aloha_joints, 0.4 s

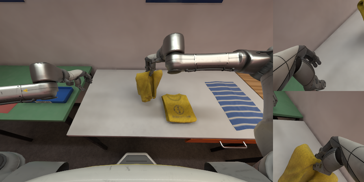R joints 76 58 -72 130 54 -69 68, 590 -79 1087, 0 0 -100, 89 45 0, 0, tips 16 38 135, 26 54 136, 8 55 137, -12 52 131. L joints 46 92 -65 138 37 -46 67, 543 322 1023, 8 -2 -100, -96 26 -9, 49, tips 13 -18 134, 25 -83 135, 7 -84 135, -11 -84 132. Torso joints 767. Base. Head 0 50. Camera 132 1 1461, 64 0 -77, 0 -100 0
[0.804, 1.605, -1.138, 2.400, 0.653, -0.801, 1.165, 0.47, 0.013, -0.018, 0.134, 0.025, -0.083, 0.135, 0.007, -0.084, 0.135, -0.011, -0.084, 0.132, 1.334, 1.014, -1.256, 2.267, 0.949, -1.211, 1.180, 0.00, 0.016, 0.038, 0.135, 0.026, 0.054, 0.136, 0.008, 0.055, 0.137, -0.012, 0.052, 0.131, 0.767, 0.000, 0.000, 0.000, 0.001, 0.874]

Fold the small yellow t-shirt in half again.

[0.804, 1.605, -1.138, 2.400, 0.653, -0.800, 1.166, 0.47, 0.013, -0.019, 0.134, 0.025, -0.083, 0.135, 0.006, -0.083, 0.135, -0.011, -0.084, 0.132, 1.339, 0.984, -1.262, 2.298, 0.895, -1.379, 1.409, 0.00, 0.020, 0.071, 0.121, 0.021, 0.039, 0.129, 0.006, 0.043, 0.131, -0.012, 0.052, 0.131, 0.767, 0.000, 0.000, 0.000, 0.002, 0.874]
